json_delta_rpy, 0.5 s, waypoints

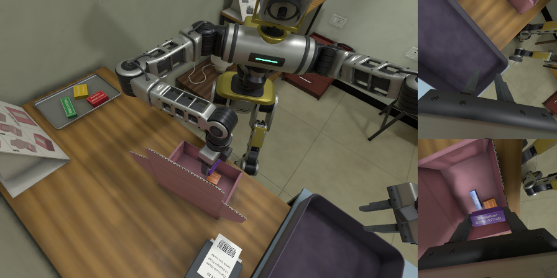R 423 -121 910, -1 -1 -100, -89 45 1, 69. L 563 267 1025, -11 -21 -97, -99 -1 11, 35. Base. Camera 750 -150 1500, -58 1 -82, -14 98 11

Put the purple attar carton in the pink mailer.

{"right": {"position": {"x": 38.5, "y": 55.1, "z": -12.1}, "rotation": {"roll": 0.2, "pitch": -0.5, "yaw": 5.0}, "grip": 0.57}, "left": {"position": {"x": -0.1, "y": 0.0, "z": -0.2}}}
